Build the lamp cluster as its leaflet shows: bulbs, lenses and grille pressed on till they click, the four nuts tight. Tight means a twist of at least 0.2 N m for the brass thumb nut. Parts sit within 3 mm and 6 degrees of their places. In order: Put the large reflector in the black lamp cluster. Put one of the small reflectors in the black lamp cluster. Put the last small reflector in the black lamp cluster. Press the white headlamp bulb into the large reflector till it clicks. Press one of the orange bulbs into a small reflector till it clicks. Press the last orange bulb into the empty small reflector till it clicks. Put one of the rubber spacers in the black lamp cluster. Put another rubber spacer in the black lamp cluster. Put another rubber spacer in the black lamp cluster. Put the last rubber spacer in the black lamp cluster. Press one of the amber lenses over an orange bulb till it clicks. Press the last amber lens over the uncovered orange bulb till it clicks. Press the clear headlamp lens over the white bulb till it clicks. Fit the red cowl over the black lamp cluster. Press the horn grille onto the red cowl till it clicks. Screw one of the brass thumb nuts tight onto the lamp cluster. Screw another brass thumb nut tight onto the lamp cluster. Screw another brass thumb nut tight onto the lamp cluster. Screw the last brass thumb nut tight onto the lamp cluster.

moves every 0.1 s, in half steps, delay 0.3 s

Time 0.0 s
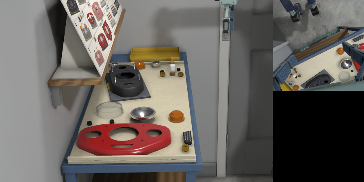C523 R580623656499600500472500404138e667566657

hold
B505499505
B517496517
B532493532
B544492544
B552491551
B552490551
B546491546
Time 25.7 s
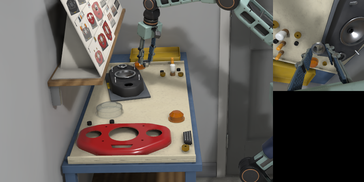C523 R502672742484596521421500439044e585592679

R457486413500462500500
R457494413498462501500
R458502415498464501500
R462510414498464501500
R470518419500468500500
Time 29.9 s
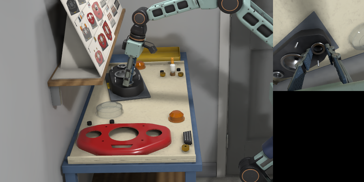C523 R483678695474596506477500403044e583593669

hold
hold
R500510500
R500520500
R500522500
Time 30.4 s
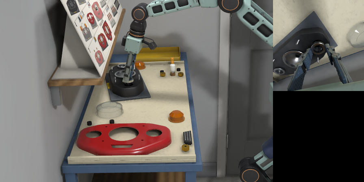C523 R483674695474596506477500403044e584593669

R500518500
hold
R500504500
hold
hold
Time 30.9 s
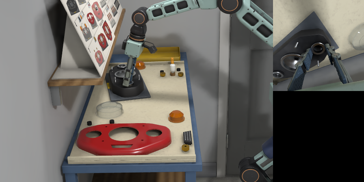C523 R483678695474596506477500403044e583593669

R500486500
R500470500
R500472500
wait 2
R498510501
R498520501
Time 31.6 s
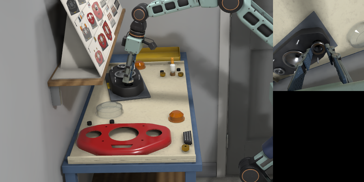C523 R483674695474596506477500403044e584593669

R500524500
R500518500
R502512499
hold
R502512499
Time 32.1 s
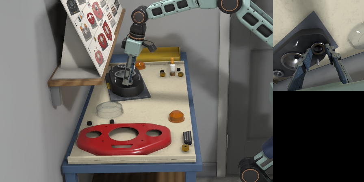C523 R482677695474596506477500403044e583593669

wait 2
R500508500
R498504501
R497502499
R499502496e499504490
R502502495
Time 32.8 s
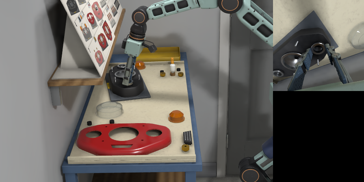C523 R482677695474596506477500403044e583593669

R505502496
R504502501
R501500504
R500500506
R498500505
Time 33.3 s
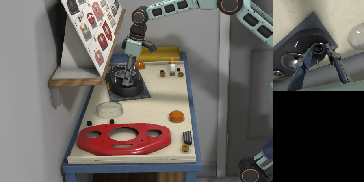C523 R483677695474596506477500403044e583594668

R494500502
R496500499
hold
R500502500
R502506499
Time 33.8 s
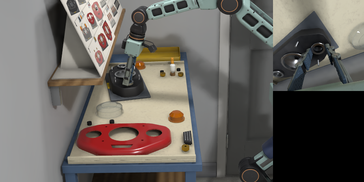C523 R482677695475597506477500403044e583594669

R500508500
R500506500
hold
hold
R500486500
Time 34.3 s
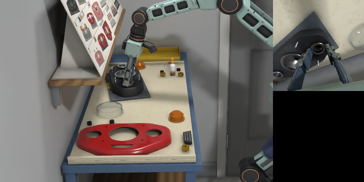C523 R483678695474596506477500403044e583594668

R500472500
R500474500
hold
hold
hold
R500510500
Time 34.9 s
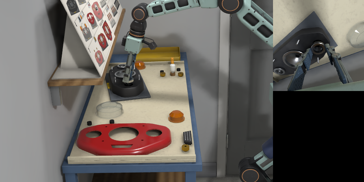C523 R483674695474596506477500403044e584593668

R500520500
R500522500
R500518500
hold
R500504500
hold
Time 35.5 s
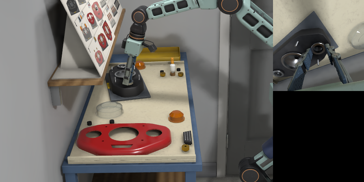C523 R483677695474596506477500403044e583594668

hold
R500486500
R500470500
R500474500
hold
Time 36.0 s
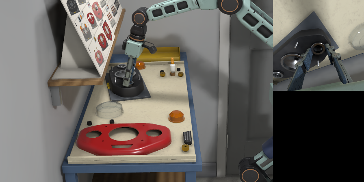C523 R483678695474596506477500403044e583594668

hold
hold
R500508500
R500516500
R500520500
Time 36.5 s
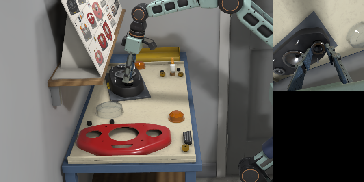C523 R483674695474597506477500403044e584593668

R502518499
hold
R500502500
hold
hold
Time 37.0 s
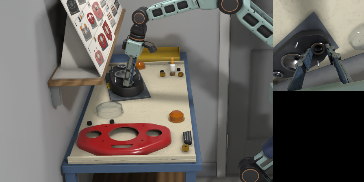C523 R483678695474596506477500403044e583594668

R500500500500500500514
R500500500500500500510
hold
hold
hold
hold
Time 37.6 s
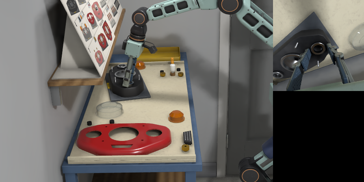C523 R483678695474596506477500403054e583594668

R502478499
R506458500500500500503
R515452507
R526464521501498502497
R544472542501496504500
R560476558500494506494
R570484567500492506500
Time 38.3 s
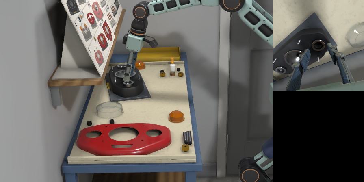C523 R484671695474596506477500403057e586591669

R573488570502492506500
R572492568502494506500
R573492570501494504500
R573490570501494504500
R570488567500494506500
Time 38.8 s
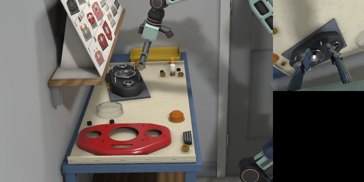C523 R500666711468595505483500401050e601579674

R572486568500494506500
R572488568501494504500
R572494568501494504500
R567500566500494506500
R559510560499494504500
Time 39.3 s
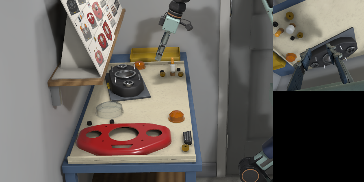C523 R518663728463593504488500401050e616572680

R541522545501496502500
R517536524501498502500
R501540508
R496528501
hold
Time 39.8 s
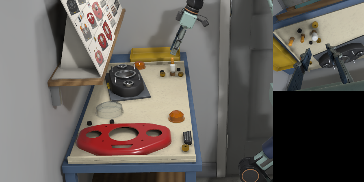C523 R536664746458591502494500400050e623571685

hold
hold
hold
R496516499
R492534501
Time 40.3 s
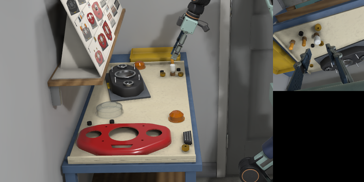C523 R536670747457590502495500400050e621572687

R492542501
R492540501
R494532500
R496524499
hold
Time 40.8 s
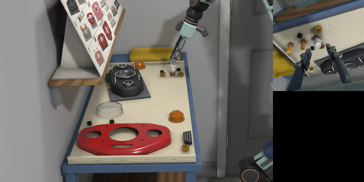C523 R535677747457590502495500400050e618573689

hold
R500500500
R500500500500500500463
hold
hold
hold
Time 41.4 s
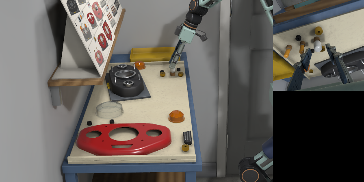C523 R534681747457590503495500400050e616574690

hold
hold
hold
hold
R500488500
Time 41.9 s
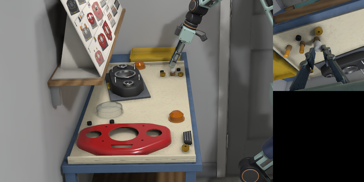C523 R534681747457590503495500400024e616574690

R500468500
R500464500
R500482500
hold
hold
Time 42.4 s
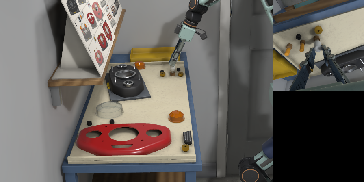C523 R534678747457590503494500400024e617574689

hold
R488484496
R472470486
R447468476e478504484
R425474467
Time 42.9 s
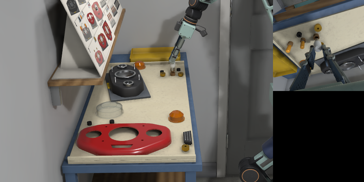C523 R534675747457590502495500400024e618573689

R414482458
R412486458
R410486459
R412484458
R414478458
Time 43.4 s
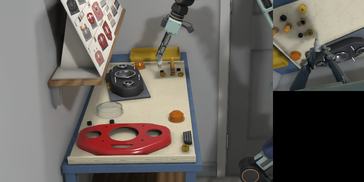C523 R516668739458591502495500400024e611575685

R412476458
R412484460
R415494462
R434510468
R457526479
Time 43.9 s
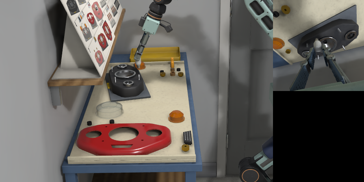C523 R492662728458591502495500400024e597583683

R480538490
R493542498
R501526502
R503508501
hold
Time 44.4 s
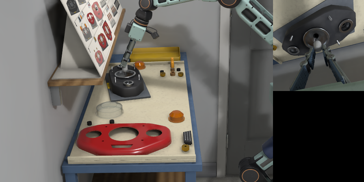C523 R479668721457590502495500400024e587591682

R500500500
R500502500
R500508500
R500516500
R500518500
R500516500
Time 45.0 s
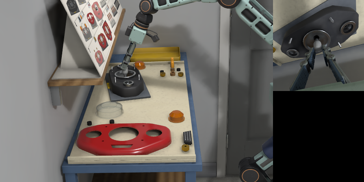C523 R479671722457590502495500400024e586592682

hold
hold
hold
R500506500
R500512500
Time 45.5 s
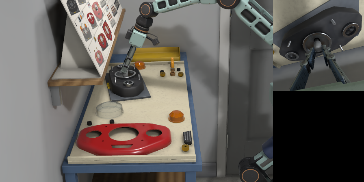C523 R479674722457590502495500400024e586592683

R500514500
R500510500
R498510501
hold
R498504501
